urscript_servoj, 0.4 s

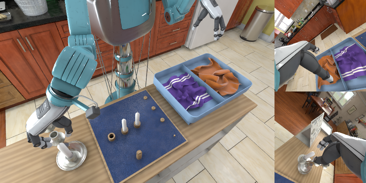R joints 39 21 21 78 -35 -107 62, 429 -587 315, -1 -1 -100, -28 -96 1, 35, tips 15 22 125, 23 72 125, 7 72 125. L joints 30 1 -21 123 -3 -114 20, 448 126 372, 0 0 -100, -100 0 0, 96, tips 15 12 123, 21 -106 124, 4 -106 125. Torso joints 478. Base. Camera 702 -559 713, -46 46 -75, 69 72 2
servoj([0.6794, 0.3746, 0.3659, 1.3622, -0.6158, -1.8697, 1.0855]) # right
rq_move(161) # right
set_thumb([0.015, 0.022, 0.125]) # right
set_index([0.023, 0.072, 0.125]) # right
set_middle([0.007, 0.072, 0.125]) # right
servoj([0.5284, 0.0142, -0.3728, 2.1406, -0.0448, -1.9971, 0.3524]) # left
rq_move(0) # left
set_thumb([0.015, 0.012, 0.123]) # left
set_index([0.021, -0.106, 0.124]) # left
set_middle([0.004, -0.106, 0.125]) # left
set_torso([0.478])
set_base([0.000, 0.000, 0.0000])

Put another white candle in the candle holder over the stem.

servoj([0.5662, 0.2527, 0.2540, 1.6617, -0.5189, -1.8856, 0.8544]) # right
set_middle([0.007, 0.073, 0.125]) # right
servoj([0.5287, 0.0138, -0.3736, 2.1406, -0.0454, -1.9975, 0.3528]) # left
set_base([0.000, 0.000, 0.0001])
